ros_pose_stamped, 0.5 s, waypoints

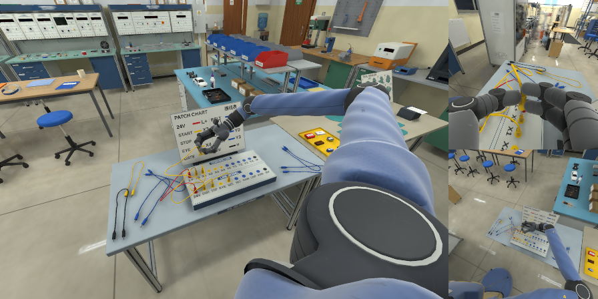R 700 -470 206, 17 90 -41, 98 -19 0, 1, tips 0 -14 159, 15 6 160, -15 12 161. Base. Head -44 38. Camera 116 -71 758, 56 -55 -62, -70 -71 0
pose: {position: {x: 0.7002, y: -0.4698, z: 0.2062}, orientation: {x: -0.646, y: -0.536, z: -0.420, w: 0.346}}
gripper: {position: 0.0008}
thumb: {thumb_x: 0.0000, thumb_y: -0.0143, thumb_z: 0.1593}
index: {index_x: 0.0152, index_y: 0.0057, index_z: 0.1605}
middle: {middle_x: -0.0152, middle_y: 0.0123, middle_z: 0.1610}
base: {forward: 0.0000, left: 0.0000, turn_left: 0.000}
head: {pan: -0.776, tilt: 0.665}

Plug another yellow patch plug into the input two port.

pose: {position: {x: 0.6872, y: -0.5041, z: 0.1469}, orientation: {x: -0.595, y: -0.489, z: -0.491, w: 0.407}}
gripper: {position: 0.0000}
thumb: {thumb_x: 0.0000, thumb_y: 0.0005, thumb_z: 0.1496}
index: {index_x: 0.0152, index_y: -0.0052, index_z: 0.1528}
middle: {middle_x: -0.0152, middle_y: -0.0018, middle_z: 0.1529}
base: {forward: -0.0001, left: 0.0000, turn_left: -0.001}
